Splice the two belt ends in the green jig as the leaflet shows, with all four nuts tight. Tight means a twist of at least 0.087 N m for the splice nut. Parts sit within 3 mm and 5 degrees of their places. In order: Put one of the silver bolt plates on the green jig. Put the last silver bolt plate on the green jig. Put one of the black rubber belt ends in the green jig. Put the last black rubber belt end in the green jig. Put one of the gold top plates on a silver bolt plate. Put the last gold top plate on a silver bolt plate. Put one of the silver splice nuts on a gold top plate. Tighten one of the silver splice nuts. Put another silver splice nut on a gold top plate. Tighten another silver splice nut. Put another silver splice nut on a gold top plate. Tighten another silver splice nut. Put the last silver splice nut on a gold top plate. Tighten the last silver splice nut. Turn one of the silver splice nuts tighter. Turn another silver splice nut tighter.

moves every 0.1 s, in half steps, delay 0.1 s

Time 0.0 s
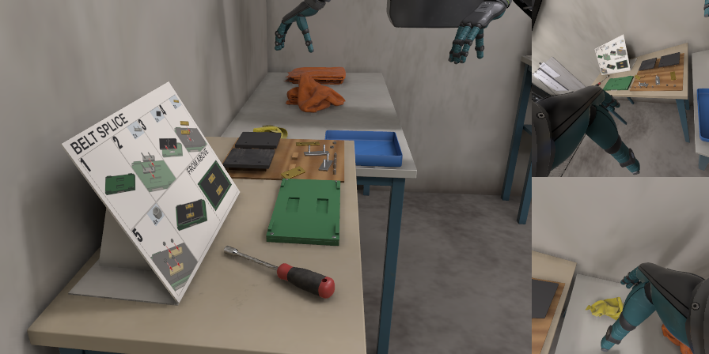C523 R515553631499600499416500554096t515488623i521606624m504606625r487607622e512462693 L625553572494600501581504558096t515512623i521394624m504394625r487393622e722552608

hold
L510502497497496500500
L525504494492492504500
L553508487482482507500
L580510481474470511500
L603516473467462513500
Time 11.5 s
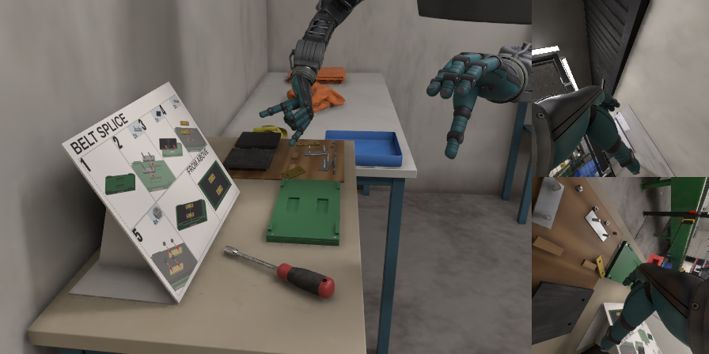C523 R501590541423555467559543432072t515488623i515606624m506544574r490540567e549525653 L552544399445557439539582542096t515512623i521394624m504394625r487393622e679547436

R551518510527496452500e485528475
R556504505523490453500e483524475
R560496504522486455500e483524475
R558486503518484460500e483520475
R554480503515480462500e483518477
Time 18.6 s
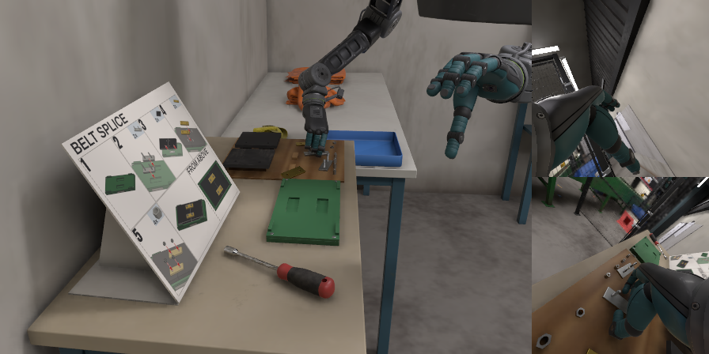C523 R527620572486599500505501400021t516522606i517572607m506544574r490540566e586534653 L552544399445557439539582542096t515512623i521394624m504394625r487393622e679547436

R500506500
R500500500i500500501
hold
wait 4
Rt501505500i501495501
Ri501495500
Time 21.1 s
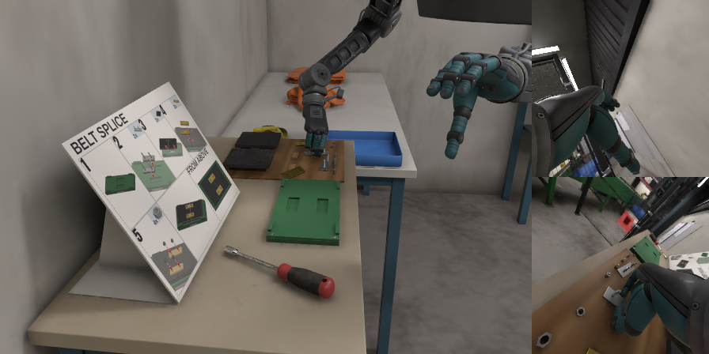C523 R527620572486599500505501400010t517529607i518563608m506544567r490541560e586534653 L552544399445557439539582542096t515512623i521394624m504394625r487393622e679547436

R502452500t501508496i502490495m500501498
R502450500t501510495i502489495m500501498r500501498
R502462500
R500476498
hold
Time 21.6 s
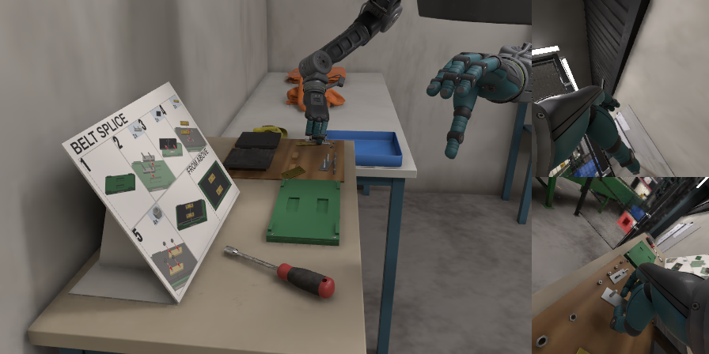C523 R527611572486599500505501400010t518529607i518563608m506545564r490543557e587530656 L552544399445557439539582542096t515512623i521394624m504394625r487393622e679547436

R498498500
hold
Rt500510495m500500499r500501499
R499500494500496500500
R496498482500490498500
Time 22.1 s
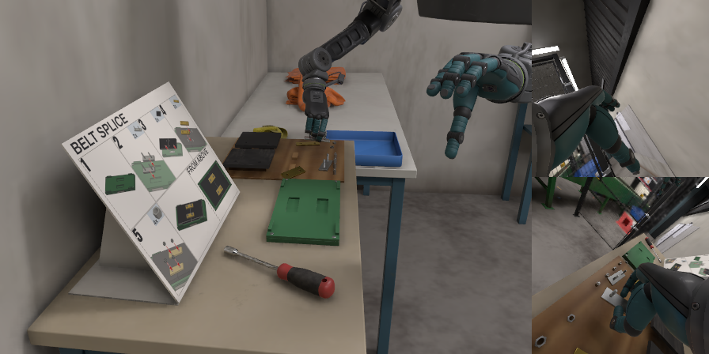C523 R527609572486599500505501400010t518529607i518563608m506545564r490543557e586530656 L552544399445557439539582542096t515512623i521394624m504394625r487393622e679547436

R490496461502480498500
R483494438501470496500
R480492420501462496500e395542466
R476490411503456495500e390550449
R475490407503452495500
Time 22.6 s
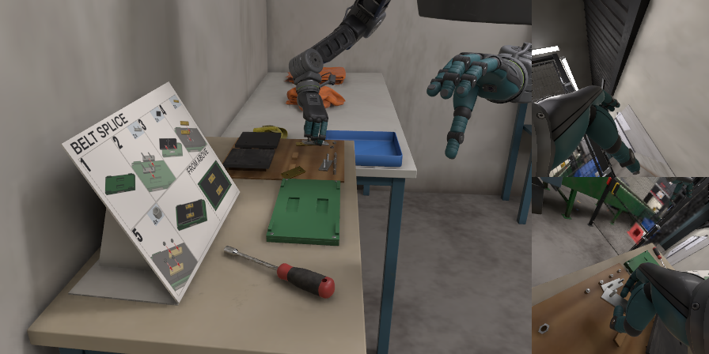C523 R524608560489599498524501403010t518529607i518563608m506545563r490544556e571535652 L552544399445557439539582542096t515512623i521394624m504394625r487393622e679547436

R474492403503452495500
R474494401503452495500
R473496397503452495500
R471496396503452495500
R468496394504450497500
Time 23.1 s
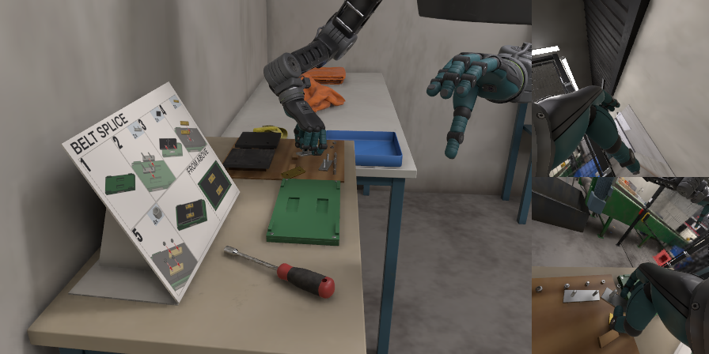C523 R519607535494600498562502421010t518529607i518563608m506545563r490544556e546549630 L552544399445557439539582542096t515512623i521394624m504394625r487393622e679547436

R470496394504450497500
R470496394505450497500
R470496394506452499500
R470496394506452499500
R473500397506454499500
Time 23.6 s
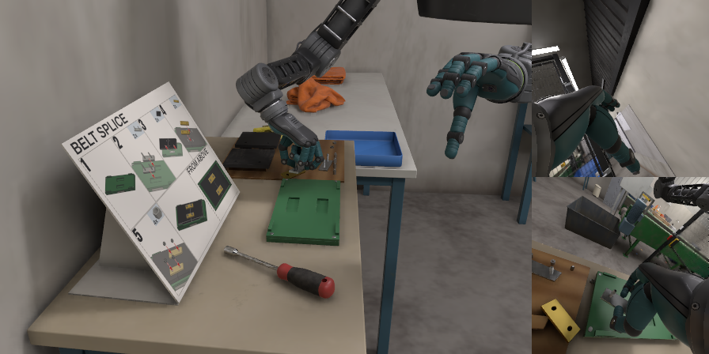C523 R512606508498600500589502455010t518529607i518563608m506545563r490544556e530553594 L552544399445557439539582542096t515512623i521394624m504394625r487393622e679547436

R476508409504458499500
R481516428504468499500e481452385
R487528458502480502500e488462421
R489530478502490502500e496476452
R496528493e503492475
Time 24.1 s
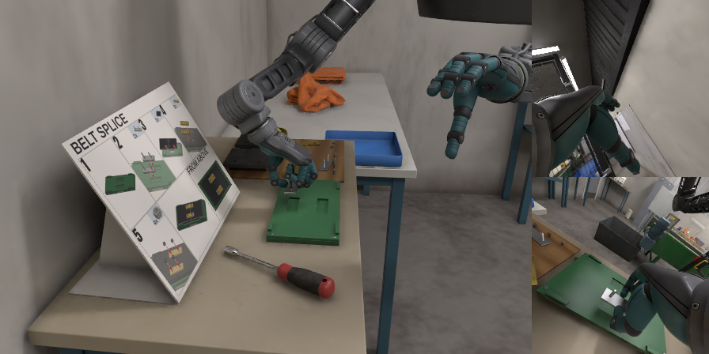C523 R508609487499600504599502486010t518529607i518563608m506545563r490544556e523543562 L552544399445557439539582542096t515512623i521394624m504394625r487393622e679547436

R499520496
hold
hold
Rt499510495
hold
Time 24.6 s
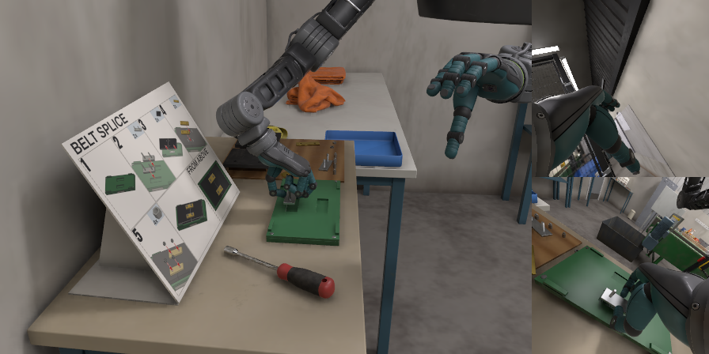C523 R508614486499600504599502488010t518529607i518563608m506545563r490544556e524542558 L552544399445557439539582542096t515512623i521394624m504394625r487393622e679547436

R500500500498500500500
R500500500493498507500
R500502498485498515500
R502504500482498520500
R502508500481500518500
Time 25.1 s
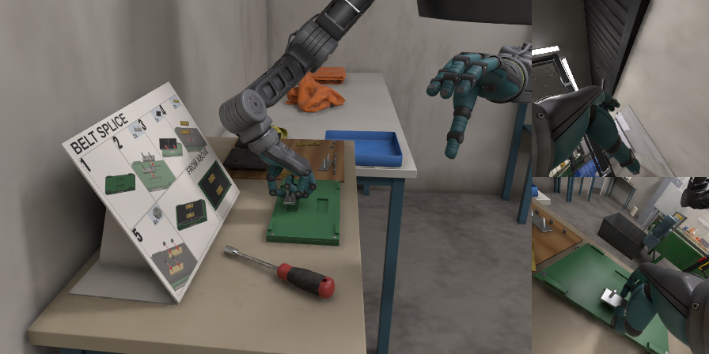C523 R507614486494600499599506488010t517529607i518563608m506545563r490544556e524544562 L552544399445557439539582542096t515512623i521394624m504394625r487393622e679547436

R502508500488502513500
R500508500
R502506500498500500500
R504504501
R507502503
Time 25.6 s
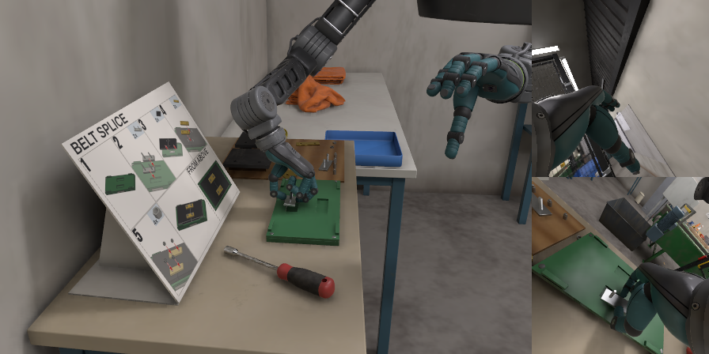C523 R507615485484598490598514487010t517529607i518563608m506545563r490544556e524547569 L552544399445557439539582542096t515512623i521394624m504394625r487393622e679547436

R505502505
R503502505499500494500
R499500506500498488500
R497502505503498483500
R497504505505498483500
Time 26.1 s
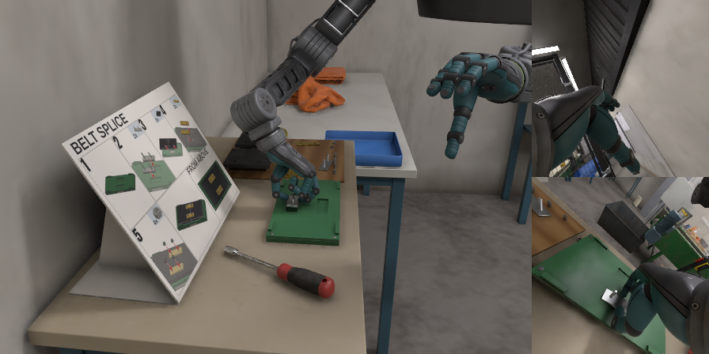C523 R508616486487599490598512487010t517529607i518563609m506545563r490544556e525547569 L552544399445557439539582542096t515512623i521394624m504394625r487393622e679547436

R499504504508498488500
R499502504509498494500
R498504502510500498500
R498504500512500498500
hold
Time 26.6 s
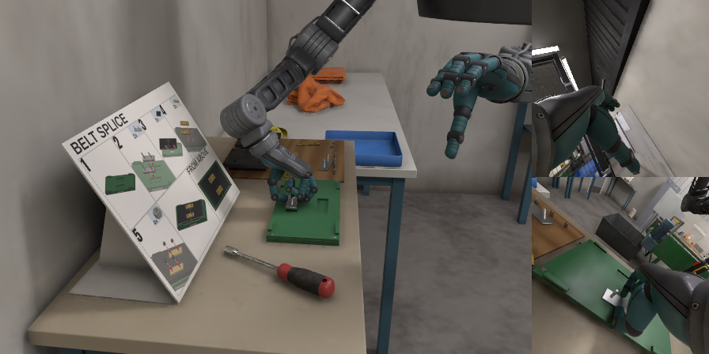C523 R508617486497600495599502489010t516529607i518563609m506545563r490544556e525545563 L552544399445557439539582542096t515512623i521394624m504394625r487393622e679547436

hold
hold
Rt501508496i502490495
Rt500503498i501496498
Rt500499500i500501500
Rt500497501i500503500
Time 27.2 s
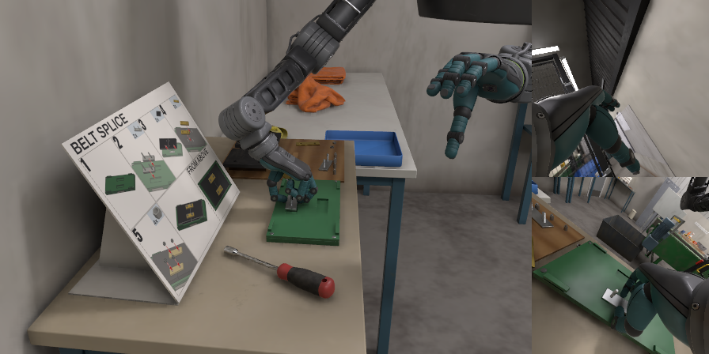C523 R508617486498600499599502489010t517529607i518563609m506545563r490544556e525544560 L552544399445557439539582542096t515512623i521394624m504394625r487393622e679547436

Rt499495500i499505500
Rt499491500i498511499m500499504r500498504
Rt500493499i499508499m500498507r500497506
Rm500498508r500497507
Rm500500506r500499505
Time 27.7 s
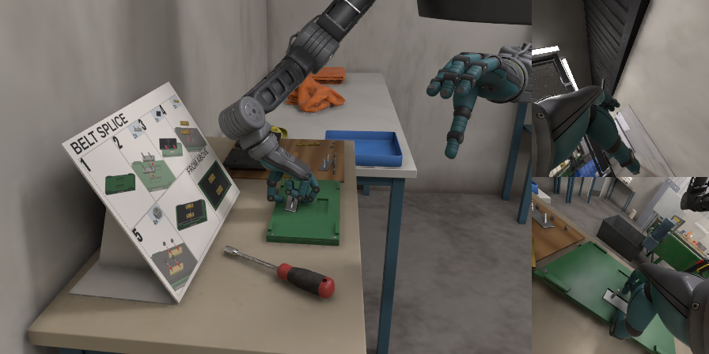C523 R508617487498600499599502489023t516520607i516573608m506544567r490542559e525544560 L552544399445557439539582542096t515512623i521394624m504394625r487393622e679547436

R500498500m500501504r500500504
R500494500m500501503
R502482502
R503468504
R508456519502502500500
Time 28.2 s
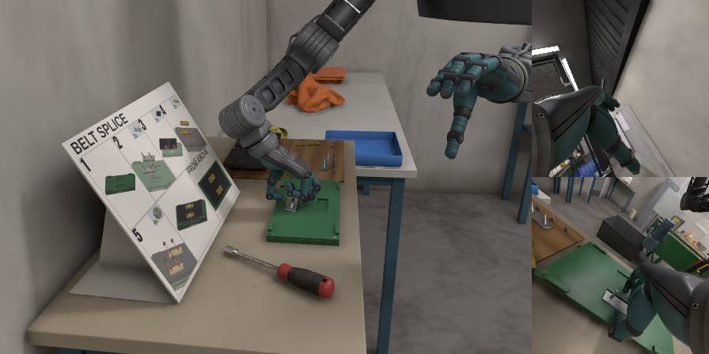C523 R508616487498600499599502489025t516519606i516574608m506544574r490541565e524544561 L552544399445557439539582542096t515512623i521394624m504394625r487393622e679547436

R515452536
R527458564502506500500
R538466586500508498500
R544476605502510498500
R547484613502510498500
